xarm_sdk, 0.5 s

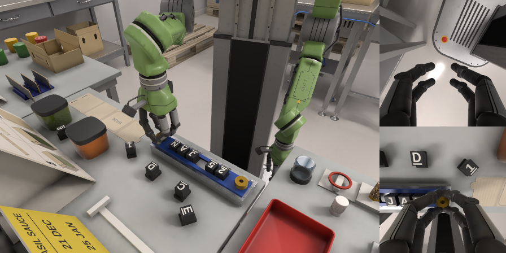R 405 -106 900, 0 -1 -100, -22 -97 1, 0, tips 19 -6 146, 18 5 146, -18 6 146, -18 -5 146. L 126 194 577, 0 0 -100, -93 -36 0, 30, tips 18 23 147, 18 -23 146, -18 -23 146, -18 23 146. Base. Camera 802 169 1317, -70 -34 -64, -41 91 -3
right.set_servo_cartesian([405.0, -105.7, 899.9, 179.7, 0.0, -12.9])
right.set_gripper_position(0)
right.move_thumb(18.9, -6.1, 145.8)
right.move_index(18.4, 4.6, 145.6)
right.move_middle(-18.4, 5.8, 145.9)
right.move_ring(-18.4, -4.9, 145.9)
left.set_servo_cartesian([126.5, 194.0, 577.3, -180.0, 0.0, -68.6])
left.set_gripper_position(205)
left.move_thumb(18.5, 23.1, 146.5)
left.move_index(18.4, -23.2, 146.4)
left.move_middle(-18.4, -23.2, 146.4)
left.move_ring(-18.4, 23.3, 146.5)
base.move(0.0, 0.0, 0.0)

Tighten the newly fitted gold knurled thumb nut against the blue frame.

right.set_servo_cartesian([405.2, -104.7, 902.6, 179.6, 0.1, -2.3])
right.set_gripper_position(130)
right.move_thumb(18.9, -17.3, 146.8)
right.move_index(18.4, 19.2, 146.4)
right.move_middle(-18.4, 18.3, 146.8)
right.move_ring(-18.4, -18.6, 146.7)
left.set_servo_cartesian([126.5, 194.1, 577.3, -180.0, 0.0, -68.6])
left.set_gripper_position(206)
left.move_thumb(18.4, 23.4, 146.9)
left.move_index(18.4, -23.1, 147.1)
left.move_middle(-18.4, -23.1, 147.1)
left.move_ring(-18.4, 23.1, 147.1)
base.move(0.1, 0.0, 0.0)
